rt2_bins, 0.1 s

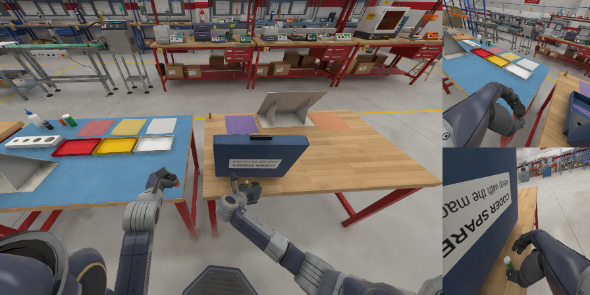R 502 -89 59, 74 8 -67, 10 -99 0, 37, tips 15 21 124, 24 73 125, 6 73 125, -10 40 66, -21 39 59. L 423 231 190, 61 -35 -71, -50 -87 0, 22, tips 15 -29 124, 23 -66 125, 6 -65 125, -10 -43 56, -22 -42 51. Base. Head 5 45. Camera 113 8 699, 70 6 -71, 9 -100 0

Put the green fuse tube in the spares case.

0 131 129 126 128 128 128 156 128 128 128 128 128 128 128 128 128 128 128 128 128 128 128 128 128 128 128 128 128 236 128 128 128 128 128 128 128 128 128 128 128 128 128 128 128 128 128 128 128 128
